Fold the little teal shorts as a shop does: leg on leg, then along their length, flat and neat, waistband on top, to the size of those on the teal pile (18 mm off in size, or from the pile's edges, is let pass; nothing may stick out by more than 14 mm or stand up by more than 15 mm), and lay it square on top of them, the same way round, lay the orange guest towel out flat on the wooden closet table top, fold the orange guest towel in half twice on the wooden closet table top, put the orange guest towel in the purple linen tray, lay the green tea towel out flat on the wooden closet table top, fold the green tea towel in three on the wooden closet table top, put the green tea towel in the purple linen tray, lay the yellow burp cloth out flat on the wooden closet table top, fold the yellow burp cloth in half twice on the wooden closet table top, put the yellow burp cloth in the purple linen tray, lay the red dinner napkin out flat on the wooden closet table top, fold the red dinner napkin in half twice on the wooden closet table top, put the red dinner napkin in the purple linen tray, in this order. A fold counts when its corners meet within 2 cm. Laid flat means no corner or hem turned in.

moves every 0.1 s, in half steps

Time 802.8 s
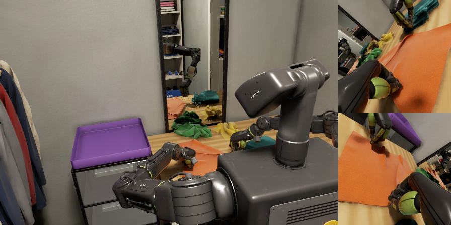C523 R575679524493599514410488542000t514545622i522549625m504549625r488547622l472549609e648613456 L516685508507597523442522421000t515450623i522452625m506453625r487453622l473451609e460640413

R499462476499516508500t502507497i499494497m500500499r499503500l500503500 L491466477502482493500t503480489i497513494m499506496r500498500l499497500
R499480476500520507500t501497500i500502499m500505500r499507500l498508501e518464494 L491474477504480495500t501496497i498504497m499501498r500495500l500496500
R500492470503522508500t501482502i500516501m500516501r499519500l500520500 L492482476502480496500t500516501i499486501m500485500r500488500l499482501e485506479
R501494467503524508500t501481502i501517500m500514501l500518500e517466490 L494486475502482496500t501519502i500487501m499486501r500484501l500485500e495502489
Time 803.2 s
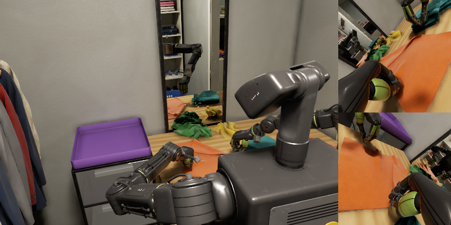C523 R575675518490598516418482555007t515536624i521558625m504559625r487559622l471562610e654605453 L514681503507596525455526414000t515454622i522444626m505447624r487445622l472440610e456641408

R497492462503522510500t500488502i500511501r501510500l501507499e524494485 L494482475502482496500t500515502i500492500m500492500r500492500l499492500e492506479
R496500454501522509500t500485500i500515500m500514500r501510500l500513499e533530481 L493490470502482496500t500516501i499489500m499488501r500492499l500491499e497510490
R496498454503522508500t500492500i499509500m500510500l500508500e535548477 L494486472502482496500t500507500i499494499m500493500r500495499l500496500e492514479
R497496448506524508500t500491500i499509500m500510500r500510500l501510500 L496486464502482496500t500510500i499490500m500489501r500490500l501491499
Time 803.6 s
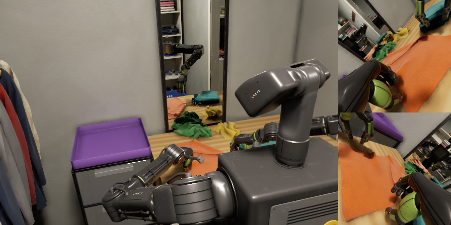C523 R574674510486597520430476567038t515521624i521574626m504574625r488572622l472576609e660609449 L513678497506596528468528410025t515473624i521433625m504433625r487434621l472431610e454643404

R496496436504528509500t500491500i500509500m500510500r500511500l501509500 L494486458502480496500i500494500m500494500l501495500
R493496426505532511500t500490500i500509500m500509500r500511500l500510500 L493488450502478496500t500510500i500490500m500490500r500489500l500490500
R489496421507532510500t500486500i500512500m500513500r500510500l500514498 L494492448502476496500t500507500
R490496428507526510500t500492500i500507500m500506500r500508500l500506499 L495494452502478496500t500510500i500491500m500491500r500490500l500491500
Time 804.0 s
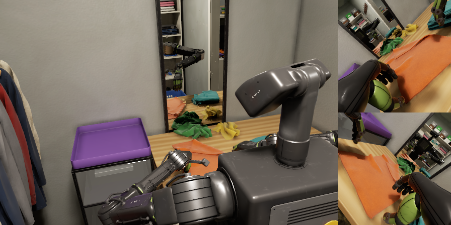C523 R572674494485595528448468579063t515508625i521586626m504587626r488585622l472590609e666620443 L511676487504595530485531406045t515483624i521423625m504423625r487422621l472420610e452648396

R495498442503520508500t500484500i500516500m500515500r500515499l501509497 L496496461500484497500t500509500i500492500m500492500r500492500l500492500
R497500462501512504500r500514500l500507497e499512498 L498496477500490500500
L499498491500496500500
Rl499504499
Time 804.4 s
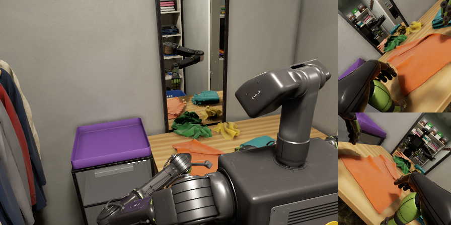C523 R572674488484594530455466583090t515494625i521600626m504599626r488599622l473597606e666624442 L511676483503595531491531405059t515490624i521416625m504416625r487416621l472413610e451650393

R500498500500500500500l500503499
hold
Rl500502499
R499506496502502499500l499500500 L502502499497500500500t500503500i500498500m500497500r500497500l500498500
R499518496503506500500t500499500m500501500r500501500 L503506500493502500500t500501500i500499500m500499500r500499500l500499500
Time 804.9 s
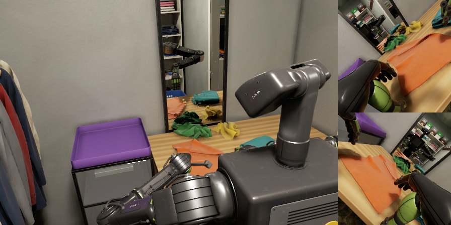C523 R572674488484594531456465583090t515494625i521600626m504599626r488600622l472600605e666624442 L511676483503595530491530405061t515491624i521415625m504416625r487415622l472412610e451650393

R496532495504512502500l500501500 L504512502487502502500t500506500i500494500m500494500r500494500l500495498
R495542494507516502500t500499500i500501500m500502500r500502500l500502499 L502516503482502503500t500502500i500499500m500499500r500499500l500498499
R495546494507518502500 L502520506480502503500t500509500i500491500m500491500r500491500l500493497
R497544492507518502500t500499500i500502500m500502500l500501499 L502520506480502503500t500504500i500497500m500498500r500498500l500498500
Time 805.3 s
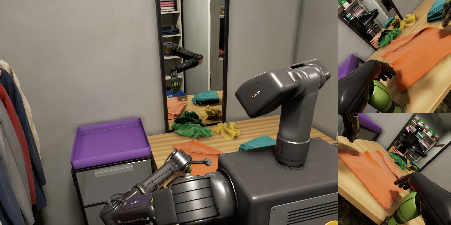C523 R571683487486592536466462586093t515493624i521601626m504601626r488602622l472601604e662633442 L511680484502598518489518402070t515496625i521411626m504411625r487410622l472408608e453649398

R498540494507518502500e473538500 L501520504478504504500t500510500i500490500m500489500r500490500l500492497
R496536495508518501500t500499500r500501500l500501499e471536501 L501518504478504504500t500505500i500495500m500498500r500497500l500498499
R496532495508516501500e473534500 L500518503480502503500t500508500i500492500m500491500r500491500l500493497
R496528495507514502500l500501500 L501518502484502502500
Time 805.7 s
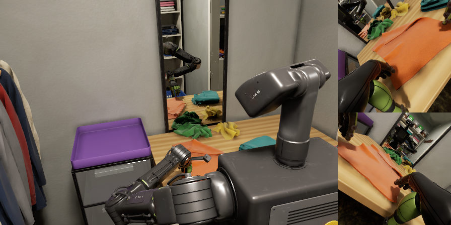C523 R571691487490590542477456587095t515491624i521601626m504602626r487602622l472601604e656641442 L511685485500600502486502401088t515505625i521401626m504403626r487402622l472402606e456647403

R499524498504510502500 L500518500491500501500l500496498
R500522500 L502518499497500500500
R500518497 L502518499
R499516496 L500516497
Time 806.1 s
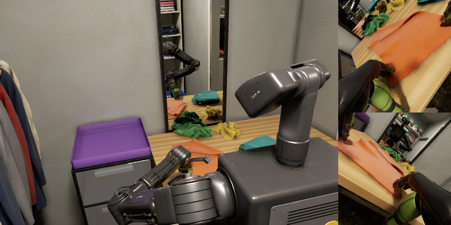C523 R570696487491589544482455587095t515492624i521601626m504602626r487603622l472602604e654645441 L512689485500600498486498401095t515508624i521398626m504398626r487398622l472398604e458648404

R500512497 L500512497
R500506497 L499508496
R501504492500498500500 L501502492500498500500
R502502489502496499500 L500502483
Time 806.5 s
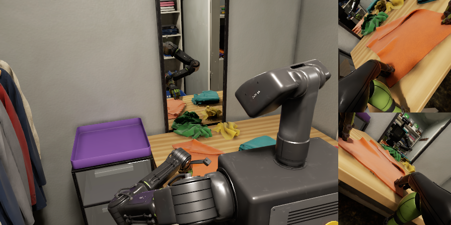C523 R570698486490589545481454587096t515492624i521602625m504603625r487603622l472602604e654646440 L512691484500600498487498401096t515508624i521398625m504397625r487398622l472398604e458649403

R502504486506496501500i500501500 L501500477500496500500e491498491
R502508486511496502500 L501500477m500501500
R501508487512496503500 L502500479498496501500
R502508489514498505500i500499500 L502500479
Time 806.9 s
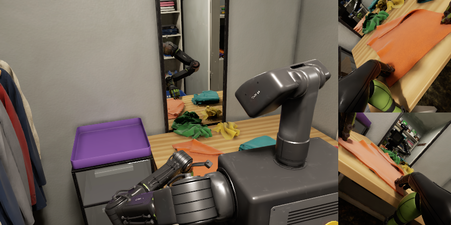C523 R571699484488585551480448583096t515492624i521604625m504604625r487603622l472602604e655648438 L512691480500600498489498401096t515508624i521398625m504397625r487398622l472398604e456649401

R502508489512498503500m501497500 L502500479500498500500
R501506487511496502500i500498500 L503500478504496499500m500502500
R499504488511496502500i500498501e499504496 L503506478512496499500
R500504490510496503500i500498501m500497500 L502512479523496498500
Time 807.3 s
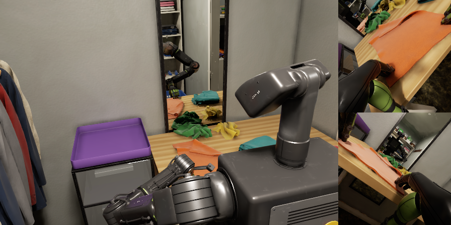C523 R571700482485580558479440577096t515492624i521604625m505603625r487603622l472602604e655650436 L512692476500600502492502400096t515508624i521398625m504397625r487398622l472398604e455650397

R500504490510496503500 L501516477530498498500
R500506490510496503500i500497501 L499518476533498498500
R499506488510498503500 L501520477533496498500
R499506488510498503500i500498500m500497500 L500518480533496498500m500502500
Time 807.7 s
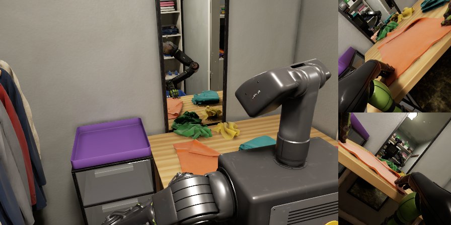C523 R571701481482575563479434572096t515492624i521603625m504603625r487603622l472602604e655651434 L513695472501597526494526404096t515508624i521397625m504397625r487398622l472398604e453656385

R500506490508496501500m500498500 L501518482533498498500i500502500
R502506489507496502500t500501500i500499500m500497500l500499500 L503518483533498498500t500499500i500501500m500503500r500501500l500498499
R502504489508496504500t500503501i500501500m500498501r500495499l500496502 L503516483535496497500i500503500m500502501l500501501
R500504490510496503500t500508502i500498501m500497501l500496502 L502516486536496498500t500499500i500504500m500503501l500499499e523534443
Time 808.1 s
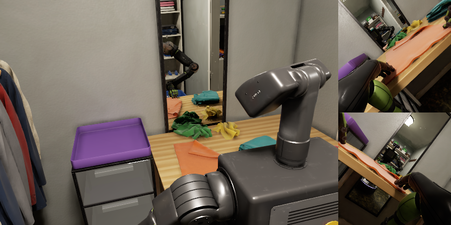C523 R570702479478570568479429567094t515493624i521602625m504602625r488601622l472600604e656653433 L513698470502587549497549413094t515507624i521398625m504398625r487398622l472397603e455663371

R500504490508496501500t500503501i500501500r500496500 L502516486532496499500t500499500r500501500l500502501e525530449
R500504490508498501500t500507501i500497501m500496500 L504514485527498500500t500499500m500502500l500499499
R501504492510498503500t500496499i500501500m500499500 L503510483524498499500t500499500i500502501m500503500r500502500l500503502
R499504491511496505500t500502500i500498500m500498500 L502510486523496501500t500498500i500503501m500502500r500501500l500499500
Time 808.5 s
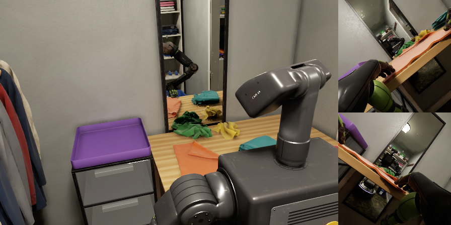C523 R570702478475565572479424561088t515499626i521602626m504601625r488598622l472597606e655655431 L513701467501575566499566425092t515506624i521400625m504399625r487399622l472398604e461669361

R499504491510496503500t500496499i500497500m500497500r500501500l500502499 L502510486522496499500m500503500r500502500l500503502
R500502490508496504500t500499499m500496500r500500499l500501500 L502510486522496499500m500502500r500501500l499500500
R501502492508496504500r500500499 L502508486520496500500t500496501i500503501r500506500l500506503
R501504492510496503500t500502500i501502499m500499500r500498500l500498501 L503508488520496500500t500499500i500502500m500502500r500501500l500501501
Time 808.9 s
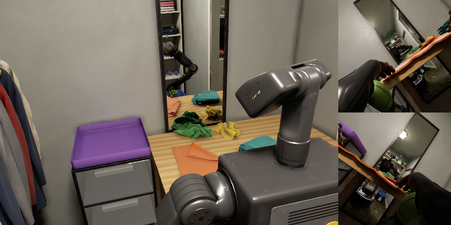C523 R570703476471558576480419555088t515496625i520599626m504599625r487598621l472598606e655656430 L514702465499563577501577437088t515504624i521401625m504400625r487402622l472402605e466672355

R499504491510498503500t500508501i500499500m500497500r500498501l500498501 L502506489518496501500t500496500m500501500r500504500l500504502
R499504488507498502500t500501500i501501499r500499501l500501500 L502506486516498501500t500493501i500504501m500502500r500503500
R500502490504496502500l500501500e497500502 L502502486512498499500t500498500i500502500r500504500l500502501
L502500489507498500500t500503500i500502500m500503500r500498500l500498499
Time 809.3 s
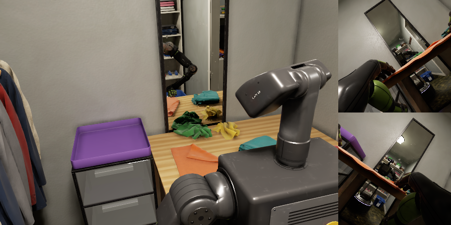C523 R570703474468553578480415550084t515499625i521598626m504598625r488597622l472597606e654657429 L514703462497554584502584446081t515498625i521403626m504402625r487405622l472405607e468673354

R500500497502498499500t500502500i500504499r500499500l500499500 L500500493i500502500m500503500l500497499
Rt501509501i500501500m500497500 Lm500502500
R502500499500500500500t500499499i500500499m500499500r500500499l500501500
Rt500496499 L500498500m500502500
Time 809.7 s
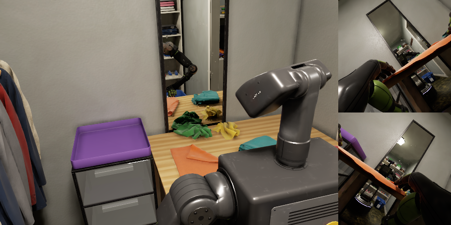C523 R570703474468553579480415549081t515503625i521600626m504598625r488596622l472596606e654657430 L514703461497553585502585447085t515503625i521403625m504403625r487403622l472403606e468673354

Ri500498499r500501500 Li500502500
Rt500503500i500500501m500498500r500497500l500497501
Rt500499500i500497500r500500501l500499500
Rt500499500i500496500l500501500 Lm500502501
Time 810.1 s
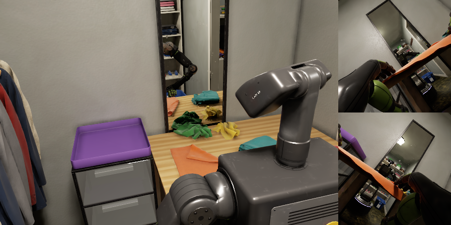C523 R570703474468553579480415549084t515500624i521599626m504598625r488596621l472595607e654657430 L514703462497553585502585447085t515503625i521404625m504403625r487403622l472403606e468673354

Rm500498501r500501500l501500500
Rl500499501
Rm500498501l500501500 Lm500502500
Ri501498500
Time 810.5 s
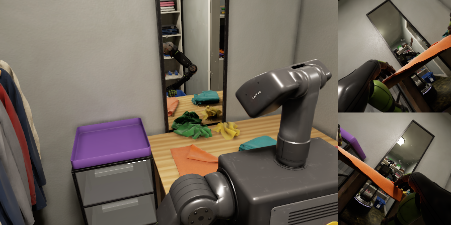C523 R570703474468553579480415549084t515498624i521597625m504597626r488597621l472597606e654657430 L514703461497553585502585447084t515503625i521404625m504404626r487403622l472403606e468673354

Rm500498500l500501500
Rm500497500 Li500501501
Ri500498500
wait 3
R498500501
R500500503 Li500501500
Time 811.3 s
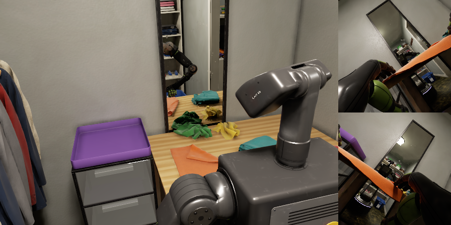C523 R570703474468553579480415549084t515498624i521596625m504597625r488597621l472597606e654657430 L514703461497553585502585447084t515503625i521404626m504404626r487403622l472403606e468673354

R499500506
R499500506m499497500 Lm499502500
R498500507i499499501 Lm499502499
R498500507 Li500501500
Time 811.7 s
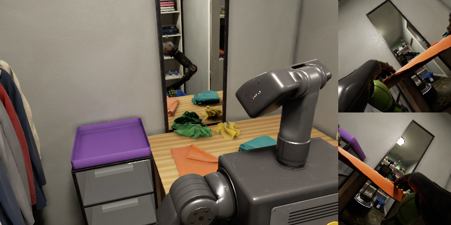C523 R570703475468552579480415548083t515498624i521596625m504596625r488597621l472597606e654657430 L514703461497553585502585447084t515503625i521404626m504404625r487403622l472403606e468673354

R498500507m500498500
R498502507 Lm500502500
Ri500499500
Rm500499501 Li500501499
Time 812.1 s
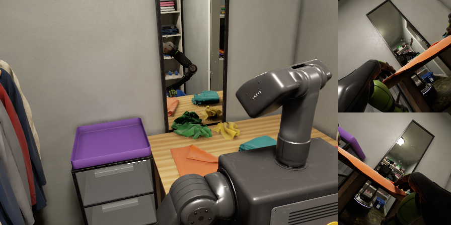C523 R570703475468552579480415548083t515498624i520596626m504596625r488597621l472597606e654657430 L514703461497553585502585447084t515503625i521404626m504404625r487403622l472403606e468673354

hold
Ri501499500
hold
Li500501501m501501501
Rm501498500
Ri500498501
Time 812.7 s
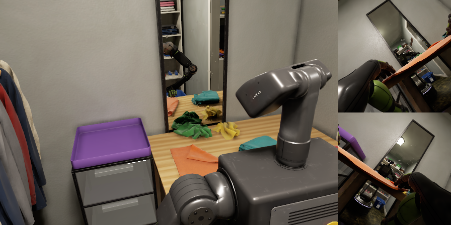C523 R570703476468552579480415548084t515498624i521597625m504597625r488597621l472597606e654657430 L514703461497553585502585447084t515503625i521404625m504404625r487403622l472403606e468673354

Rt500503500i500495500m500495500r500497500 Lt500497500i500504500m500504500r500503500l500501501
R498498501t500505501i500496501m500499500r500494500l500495502 L500496503t500495501i500504501m500502500r500507500l500505502
R497494502t500503500i500498500m500497500r500497500l500501500 L500492503t500499500i500503500r500502500l500501501
R498488504t500505500i500494500m500495500r500495500l500493503 L499488506t500497500i500506500m500505500r500505500l500505502
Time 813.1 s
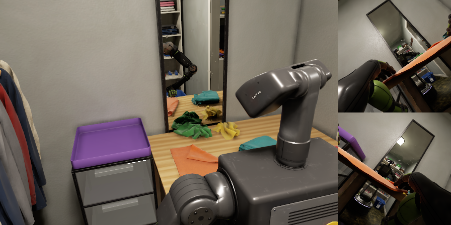C523 R570702476468553579480415549079t515501625i521595626m504595625r488593621l472595607e654657430 L514702462497553585502585447079t515499625i521407626m504405625r487407622l473407608e468673354

R498484504t500507500i500492500m500491500r500491500l500491502 L498484507t500492499i500507500m500508500r500509500l500506501
R498482504t500511500i500488500m500488500r500488500l500491502 L499482508t500491500i500512500m500512500r500512500l500510502
R498482504t500501500i500499500m500499500r500496500l500497500 L500482507t500491500i500508500m500512500r500507500l500509500
R498482504t500505500i500497500m500499500r500498500l500498500 L500482507t500490500i500511500m500512500r500506500l500510500
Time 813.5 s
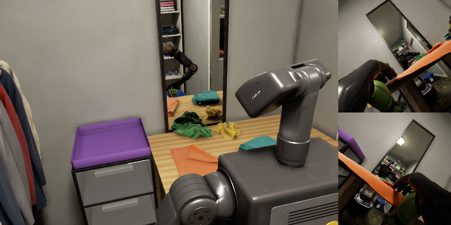C523 R569699477468553578480415549060t515510625i521585626m504585625r488582621l472586609e655655431 L514699463497553585502585447058t515491625i521418625m504417625r487418622l473417609e468673354

R498482504t500505500i500492500m500492500r500492500l500491500 L500482507t500491500i500508500r500508500
R498484504t500510500i500488500m500488500r500488500l500487500 L500484507t500491500i500511500m500505500r500512500l500505500
R497484502t500510500i500488500m500488500r500488500l500488500 L502484506t500490500i500508500m500508500r500508500l500508500
R497484502t500510500i500488500m500488500r500488500l500489500 L501484504t500489500m500511500r500507500l500510500
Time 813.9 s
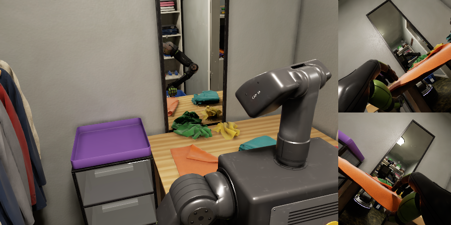C523 R569696478468553578480415549043t515517625i521575626m504576625r488572622l472574609e656654431 L514696465497553585502585447036t515480625i521430626m504427626r487429622l473425609e467673355

R498486504t500510500i500487500m500488500r500492500l500492500 L498486504t500488500i500508500m500508500r500508500l500507500
R498488504t500510500i500488500m500488500 L498490504t500492500i500506500m500506500r500505500l500505500
R500490503t500504500i500494500m500495500r500495500l500495500 L499492506i500506500m500506500r500506500l500505500
R498492501t500505500i500494500m500495500r500495500l500495500 L501494504t500495500i500506500r500505500l500505500
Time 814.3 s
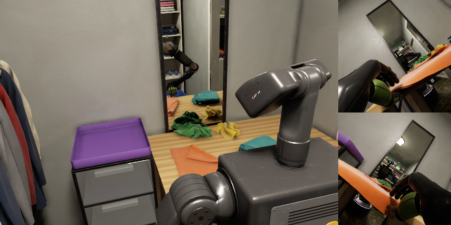C523 R568694478468553578480415549018t515528625i521561626m504562625r488564622l472566609e656653432 L514694466497553585502585447017t515469625i521437626m504437626r487436622l473434609e467673355

R498494501t500505500i500495500m500495500r500495500l500495500 L501494502t500494500i500506500m500506500r500505500l500505500
Rt500506500m500495500r500495500l500495500 Lt500497499i500502499m500502499r500508500l500507500
Rt500506500m500496500 L500498500t501488496i500507498m500505499r500508500l500508500
Rt500504499i500496499m500499499r500492500l500492500 Lt500495498i500503499m500502499r500507500
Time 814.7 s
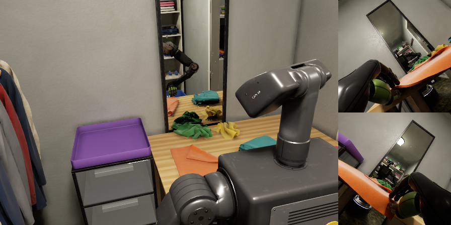C523 R568693479468553578480415549008t515534625i521556626m504557626r488557622l472559609e656653432 L514693467497553585502585447005t515462624i521443625m504442625r487444622l473443609e467673356

Rt501509497i500493498m500497499r500492500l500492500 Lt501484494i499509497m500504498
Rt501515495i499490497m500495498 Lt501486495
Rt501516494i499491497 Lt501487496i500507498m500502499
Lt501494498i500504499m500501500
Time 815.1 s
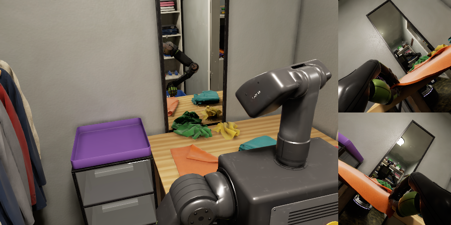C523 R568693479468553578480415549000t515544622i521550624m504553624r488550622l472552609e656653432 L514693467497553585502585447002t515460623i521443625m504443624r487448622l473446609e467673356

Ri500493497m500497499r500499500l500499500 Lt501496499i500503499
hold
R500498500r500499500l500499500 L500498500t500494498i500504499
R500496500497500500500r500499500 L500496500497500500500t500495499
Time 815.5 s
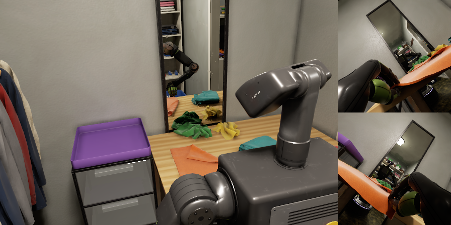C523 R568693479468553578480415549000t515545621i522550624m504552624r487549622l472551609e656653432 L514693467497553585502585447002t515461624i521443625m504443625r487448622l473446609e467673356

R500490503496500498500l500499500e501488509 L498490501494500499500
R500484503493500498500 L498484504494500499500l500501500
R498474504493500498500 L499474506494500499500t500494498r500501500
R496470505493500498500 L499468508493500500500i500504499m500502500
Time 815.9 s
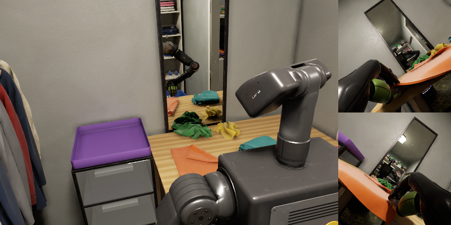C523 R568690479469557576479418553000t515545621i522550624m504551624r487548622l472550609e657650434 L514690467497556583502583444002t515461624i521444625m504443625r487448622l473446609e467672356

R496462508495500496500 L499462508493500500500t501492498
R497456510495500496500 L497456510493500500500t501491497i500505498
R498460507494500499500r500503500l500502500 L498460507t501490497i499506498m500503499l500501500
R498468504496500498500l500503500 L499468506497500500500t501488496i499507498r500501500
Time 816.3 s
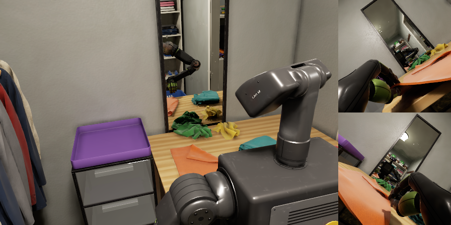C523 R567682481470561574477420556000t515545621i522550624m504551624r487549622l472550609e660646435 L513682469497561580502580440002t515461624i521444625m504444625r487449622l473447609e465671358

R500482500 L500480503t501487495m500504498
R499492498500500500500 Lt501486495i500508497
Lt502485494i500509496m500504498
Lt502484494
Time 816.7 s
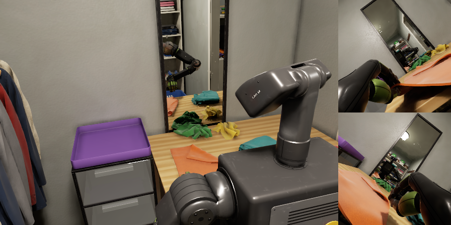C523 R567680481470561573476421557000t515545621i522550624m504551624r487551622l472553609e660645435 L513680470497561579502579439001t515460624i522444625m504444625r487450622l473447609e464671359

hold
R502500499 Li499510497
R501506494t501504499i499497499m500501500r500502500l500502500 L500502497
R503514490503500500500t500494501i499505500m500507501r500507500l500506500e497504500 L502508496e498500501
R504524485504500502500t500483503i500513501m500511501r500512500l500515500 L502516496
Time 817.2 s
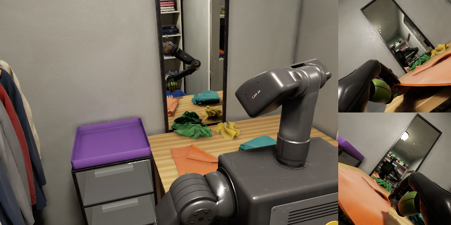C523 R567682481470561574477421556000t515544622i521551625m504553624r487553622l472555609e660646435 L513681470497561579503579439001t515460624i522444626m504444625r487450622l473447609e464671359

R504530482504500502500t500488503i500510501m500508502r500508500l499508500 L500520497503500500500
R504532482504500502500t500481502i500518501m500516501r500513500l500512500 L502520496503500500500
R504530485507500502500t500494500i500506500m500506500r500506500l500505500 L502516496503500500500
R505532486t500485500i500515500m500514500r500511500l501513500 L503514498503500500500
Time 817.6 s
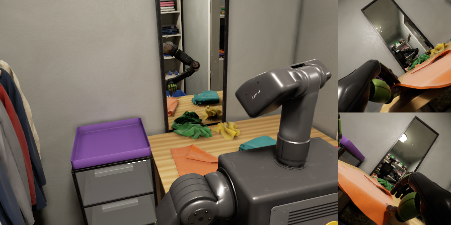C523 R568688477469557576478418553028t515525625i521568626m504568625r487567622l472569609e659650433 L514685469497560580502580440001t515460624i522444626m504444625r487450622l473447609e466672358

R503532488504500502500t500497500i500503500m500503500r500504500l500505500 L503512498503500500500
R501530492505500504500t500487500i500513500m500513500r500512500l500514500 L502510496503500500500
R501530494506500501500t500497500i500503500m500503500r500505500l500508500e486514498 L500506497
R502530496506500501500t500486500i500514500m500514500r500516500l500513499e486512501 L500502497503500500500
